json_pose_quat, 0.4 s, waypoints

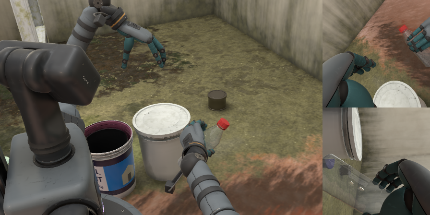R 441 207 281, 70 43 -57, -27 90 35, 53, tips 15 12 124, 21 80 125, 4 80 125, -12 79 121, -28 76 109. L 324 397 486, 0 0 -100, -93 36 0, 96, tips 15 12 123, 21 -106 124, 4 -106 125, -13 -107 122, -28 -104 102. Camera 132 -583 927, 20 83 -52, 95 -28 -9
{"right": {"position": [0.441, 0.207, 0.281], "rotation": [0.407, -0.050, 0.885, 0.219], "gripper": 0.053, "thumb": [0.015, 0.012, 0.124], "index": [0.021, 0.080, 0.125], "middle": [0.004, 0.080, 0.125], "ring": [-0.012, 0.079, 0.121], "little": [-0.028, 0.076, 0.109]}, "left": {"position": [0.324, 0.397, 0.486], "rotation": [0.000, 0.566, -0.824, 0.000], "gripper": 0.096, "thumb": [0.015, 0.012, 0.123], "index": [0.021, -0.106, 0.124], "middle": [0.004, -0.106, 0.125], "ring": [-0.013, -0.107, 0.122], "little": [-0.028, -0.104, 0.102]}}

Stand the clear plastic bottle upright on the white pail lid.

{"right": {"position": [0.414, 0.252, 0.334], "rotation": [0.534, -0.215, 0.771, 0.272], "gripper": 0.038, "thumb": [0.014, 0.020, 0.124], "index": [0.021, 0.077, 0.126], "middle": [0.004, 0.077, 0.125], "ring": [-0.012, 0.078, 0.121], "little": [-0.027, 0.076, 0.109]}, "left": {"position": [0.340, 0.401, 0.489], "rotation": [-0.001, 0.526, -0.851, 0.001]}}
